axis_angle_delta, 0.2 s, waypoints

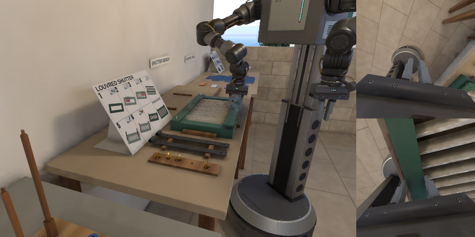R 339 -62 73, 0 0 -100, 71 -70 0, 44. L 302 379 160, 0 0 -100, 84 -54 0, 15. Base. Camera 1086 835 446, -38 -85 -37, -91 41 0

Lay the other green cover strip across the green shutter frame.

right position: 0.1 0.1 -0.6; rotation: 0.75 -0.44 -0.49 0.2; gripper: 3.4
left position: 0.1 0.1 -0.1; rotation: -0.84 0.55 0.04 0.1
base: 0.0 0.0 0.0
